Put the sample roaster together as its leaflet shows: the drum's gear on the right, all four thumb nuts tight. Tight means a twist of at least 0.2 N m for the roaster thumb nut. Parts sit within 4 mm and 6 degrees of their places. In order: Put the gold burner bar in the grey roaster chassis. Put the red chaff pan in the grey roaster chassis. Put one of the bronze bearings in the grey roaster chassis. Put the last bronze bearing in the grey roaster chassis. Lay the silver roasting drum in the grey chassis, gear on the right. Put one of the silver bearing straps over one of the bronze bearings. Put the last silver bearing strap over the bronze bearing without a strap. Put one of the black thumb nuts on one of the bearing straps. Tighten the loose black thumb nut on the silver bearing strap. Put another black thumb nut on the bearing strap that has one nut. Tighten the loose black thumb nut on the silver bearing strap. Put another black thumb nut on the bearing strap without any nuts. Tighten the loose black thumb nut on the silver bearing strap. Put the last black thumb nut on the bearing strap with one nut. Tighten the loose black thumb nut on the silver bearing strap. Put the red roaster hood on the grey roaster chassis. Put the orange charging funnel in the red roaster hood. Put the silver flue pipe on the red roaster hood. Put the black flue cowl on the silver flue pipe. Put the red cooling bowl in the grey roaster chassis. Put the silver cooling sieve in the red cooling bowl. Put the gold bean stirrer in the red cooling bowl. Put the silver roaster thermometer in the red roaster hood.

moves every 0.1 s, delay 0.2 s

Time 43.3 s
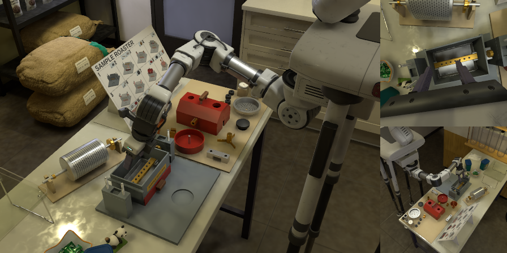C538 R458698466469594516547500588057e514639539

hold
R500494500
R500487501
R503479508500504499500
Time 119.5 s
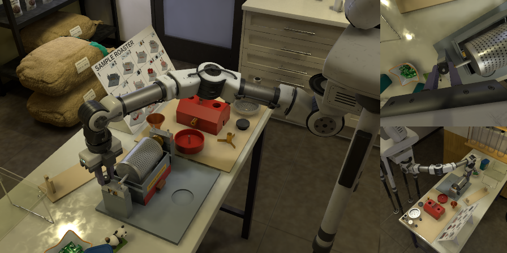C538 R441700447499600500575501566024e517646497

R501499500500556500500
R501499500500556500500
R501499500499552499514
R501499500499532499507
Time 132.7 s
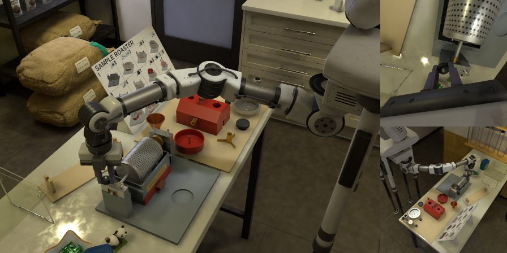C538 R441700447499600500599500487024e517645497

R501499500500511500500
hold
hold
R500500500
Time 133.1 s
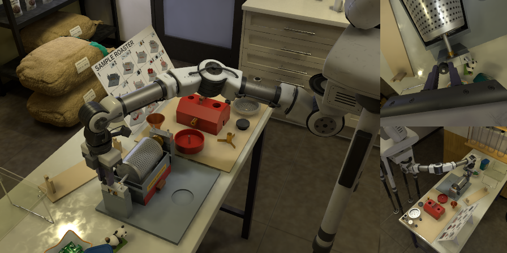C538 R441700447499600500581500441024e517643496

R499501500500496500500
R500501500500476500500
R500500500500454500500
R500500500500444500500
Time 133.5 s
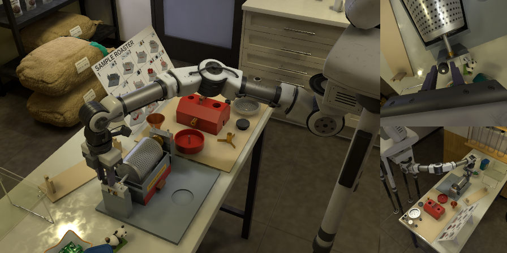C538 R441700447499600500582500443031e517643497

R500500500500443500500
R500500500500443500500
R500500500500442501500
R500500500500442501500
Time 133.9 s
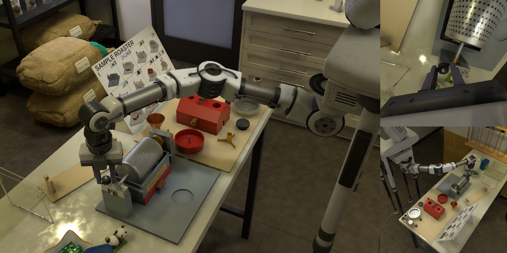C538 R441700447500600499599500516031e517645497

R500500500501442500500
R500500500501442500500
R500500500500443501500
R500500501500443501500
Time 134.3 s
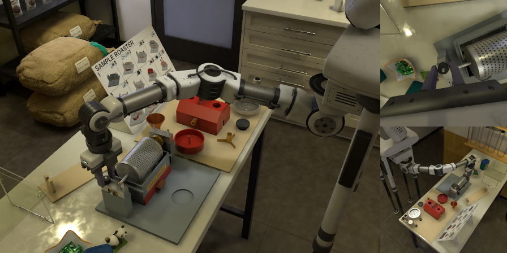C538 R441700447500600500551500586031e516647497

R500500500500442500500
R500500499500442500500
R499500500500443500500
R500500501500443500500
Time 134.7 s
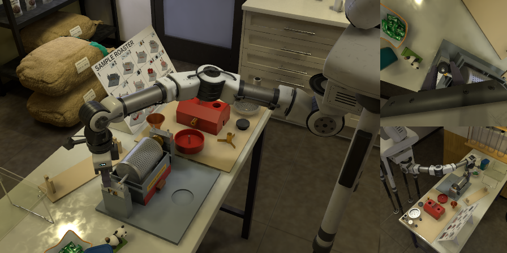C538 R441700447500600499467500594031e516649498

R500500500500442501500
R500501500500442501500
R500501500500447500469
R500500500500467500500
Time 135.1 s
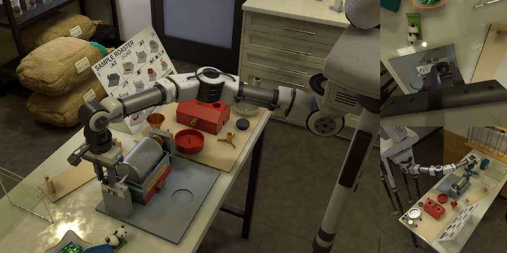C538 R441700447500600499406500535031e516650498

R500499500500488500500
hold
hold
hold
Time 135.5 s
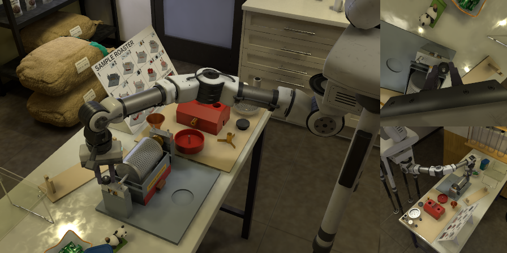C538 R441700447500600499401500484024e516651498

R501500500500504500500
R501500500500525500500
R501499500500547500500
R500499500500557499500
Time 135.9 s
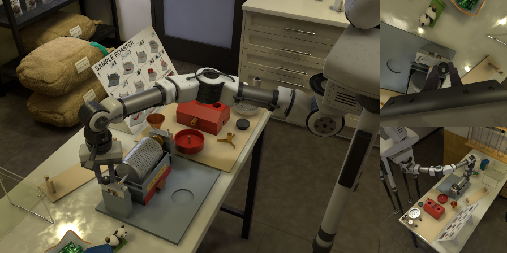C538 R441700447500600499400499491024e516651498

R500499500500559499500
R500499500500559500500
R500499501500559500500
R500499501499559499500
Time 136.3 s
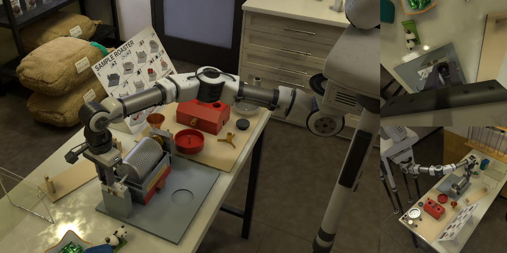C538 R441700447499600500427500569024e516650498

R500499501499559499500
R500499501500559500500
R500499501500559500500
R501499501499559500500
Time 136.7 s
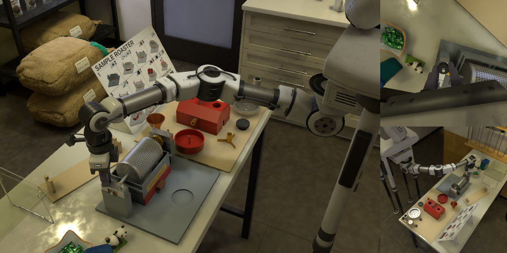C538 R441700447499600500508500600024e516648498

R501499501499558499500
R500499501499558499500
R500499501500557500500
R500499502500546500500
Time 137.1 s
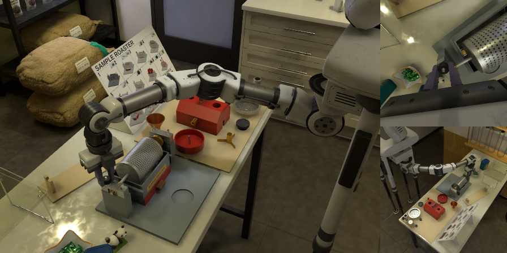C538 R441700447500600499582501557024e516646498

R500499502500533500500
R500499501500528499500
R500499500500525499500
R500499500500515500500
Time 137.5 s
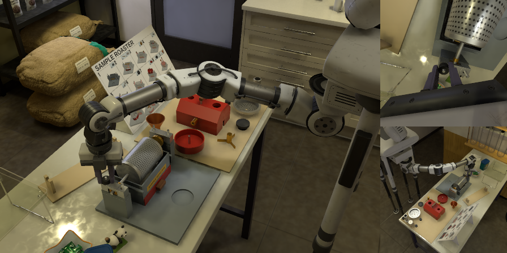C538 R441700447499600499600501498024e517645497

R500499500
R500499500500502500500
hold
hold
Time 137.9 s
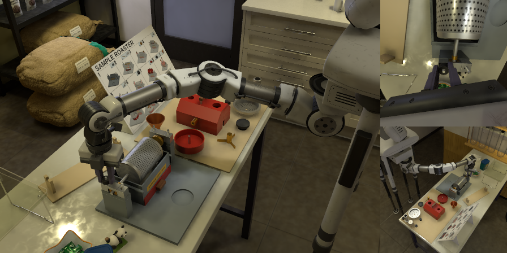C538 R441700447500600500598500480022e517645497

R500499500500500500514
R500499500500500501511
hold
hold
R500499499500500500500
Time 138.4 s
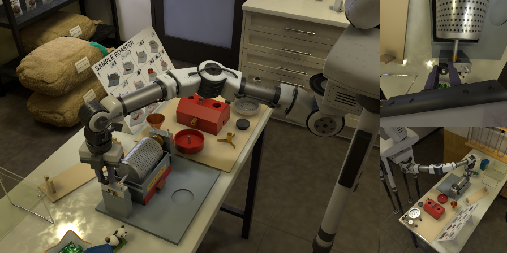C538 R441700447500600500598500479022e517645497

hold
R500501500
hold
hold
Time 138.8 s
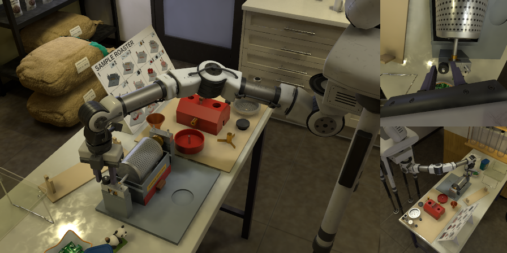C538 R441700447500600500598500479033e517644497

hold
R500493500
R501485501
R505474507500498500500
R510468515500496500500
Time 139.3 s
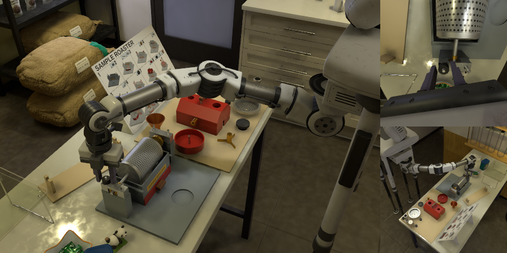C538 R441699447500600500598500479033e517644497

R519473529500492500500
R528484542500488500505
R534494549500486500500
R537500550500486499500e528500560
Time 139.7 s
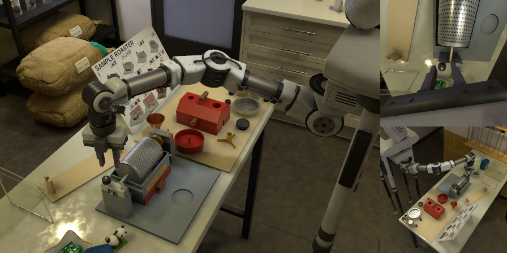C538 R446688454499600500599501486033e521637505

R537504550500485499500e530507557
R536506551500485499500
R536505551500485499500
R536504550500485499500
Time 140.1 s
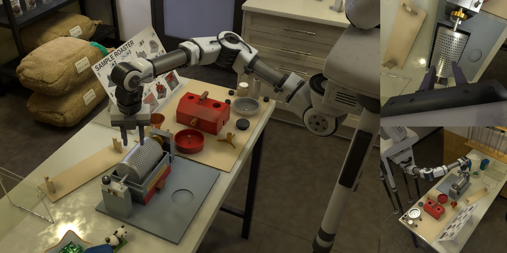C538 R461686475499600500600501507038e534635530

R536503550500485499500
R536503550500485499500
R536504551500485499500e545510534
R537504551500485499500e547512531
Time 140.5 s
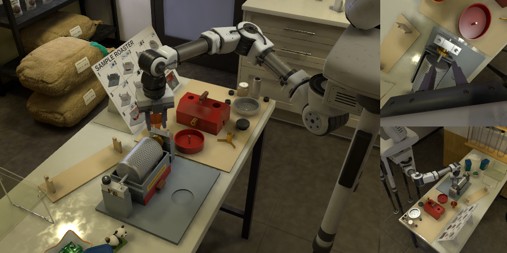C538 R477688497499600500596501529038e551636549

R536504552500485499500e548512527
R535504552500485500500e550505521
R535504551500485500500e552503517
R536504551500486499500e550507514
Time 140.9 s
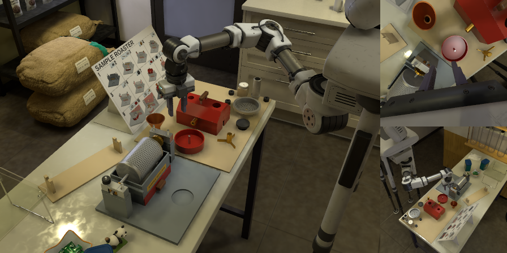C538 R493690519500600500586500550038e572640563

R537505551500486499500e550513512
R537505550500485500500
R537505550501485500500
R536505551501485500500
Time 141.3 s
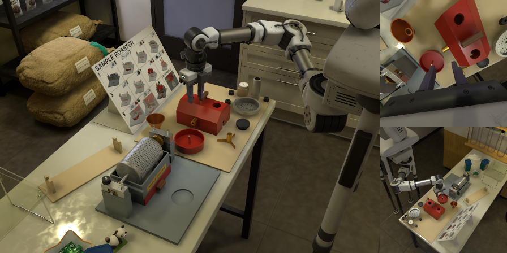C538 R509691541500600499573501568038e595644569

R535504551501485499500
R535504550500485499500
R535507549500486500500
R534512548501486500500e531508495
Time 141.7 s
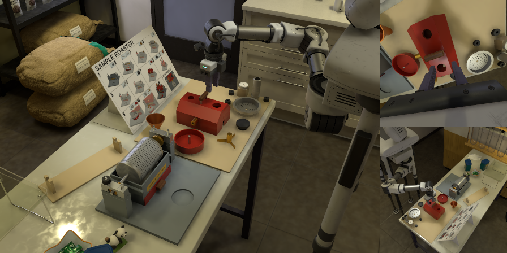C538 R526693564500600500556500583038e615649570

R529525541501488500500e524513496
R522538532500490500500e517520498
R512546520500494500500
R505545510501497500500
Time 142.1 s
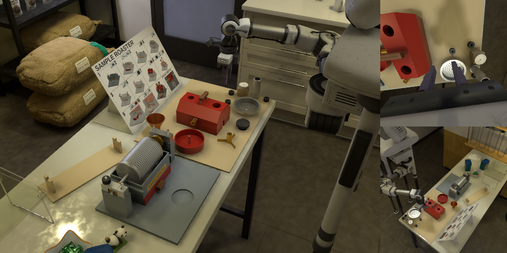C538 R540700584500600500538500593038e628654568

R501533503
R500520501
R500509501
hold
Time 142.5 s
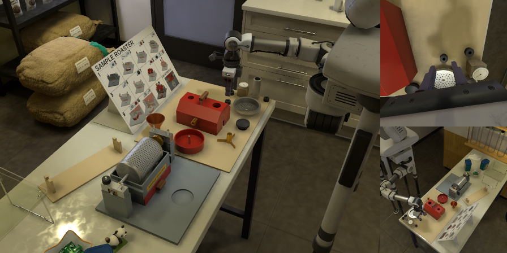C538 R544718589500600500532500595038e632663568

R499500500
hold
hold
hold
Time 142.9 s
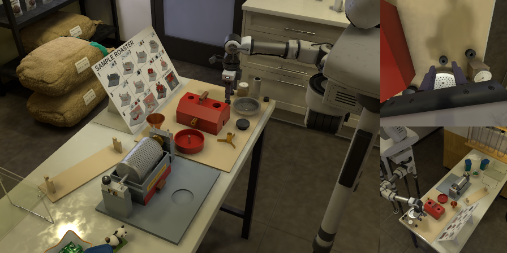C538 R544720589500600500532500595038e632665568

R500504500
R500510500
R500517500500500499500
R500521500
R499518500
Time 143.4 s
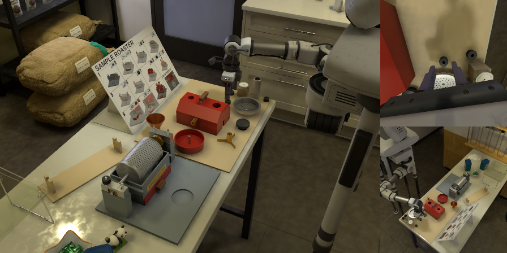C538 R544722589500600500532500595038e632666568

R500512500
R500506500
hold
hold
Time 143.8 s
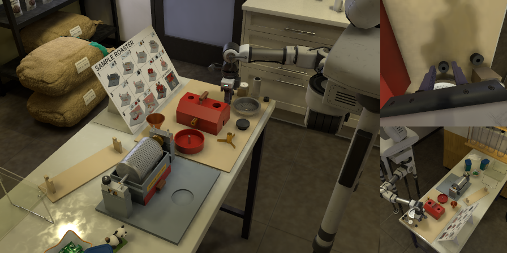C538 R544729590501600500532500595038e631669568

R500500500500500500462
hold
hold
hold
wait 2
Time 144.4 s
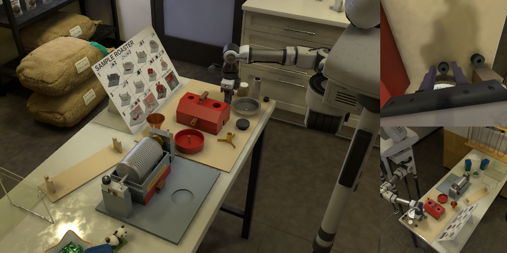C538 R543730590501600500532500595034e631669568

hold
hold
R500493500
R500484500
R499470498500499500500
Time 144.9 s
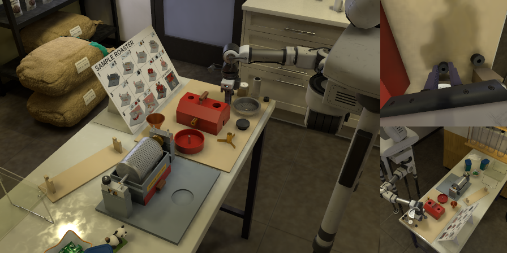C538 R544730590501600500532500595023e631669568

R496459495500497500500
R491452487500491500500
R487450478500485500500e491478501
R482455467499480500500e485481502
